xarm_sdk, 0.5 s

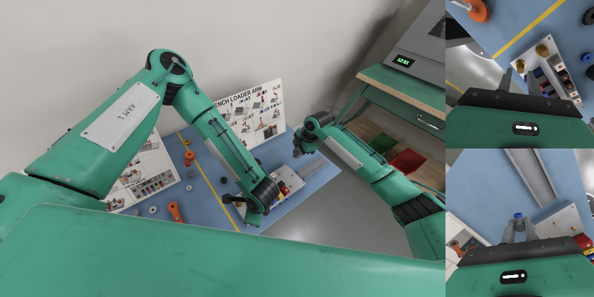R 608 -281 76, 0 0 -100, -97 -23 0, 21. L 298 -70 93, 0 0 -100, 99 -12 0, 33. Base. Camera 128 8 715, 58 8 -81, 14 -99 0
right.set_servo_cartesian([608.5, -280.5, 75.6, -179.8, 0.1, -76.6])
right.set_gripper_position(162)
left.set_servo_cartesian([298.0, -70.4, 92.6, -180.0, -0.2, 83.1])
left.set_gripper_position(255)
base.move(0.0, 0.0, 0.0)

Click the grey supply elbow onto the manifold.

right.set_servo_cartesian([562.3, -245.9, 86.0, -180.1, 0.1, -22.3])
right.set_gripper_position(81)
left.set_servo_cartesian([298.3, -70.2, 92.2, -180.0, -0.2, 83.1])
